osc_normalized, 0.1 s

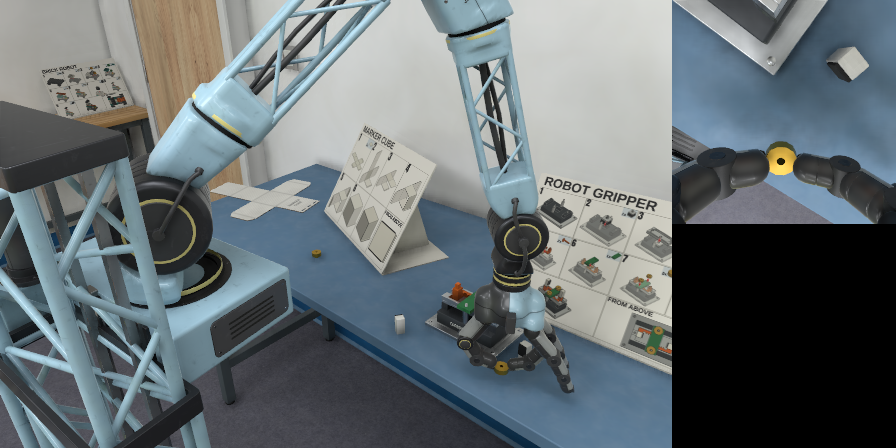R 454 -343 44, 0 0 -100, 44 -90 0, 17, tips 0 -23 159, 30 103 172, 0 17 161, -30 104 172. Base. Camera -289 -628 717, 67 60 -44, 64 -77 -6

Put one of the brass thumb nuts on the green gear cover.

[0.004, 0.004, 0.037, 0.000, 0.000, 0.042, 0.97, 0.000, 0.006, -0.003, 0.000, -0.007, 0.001, 0.000, -0.006, -0.003, 0.000, -0.013, 0.004, 0.000, 0.000, 0.000]
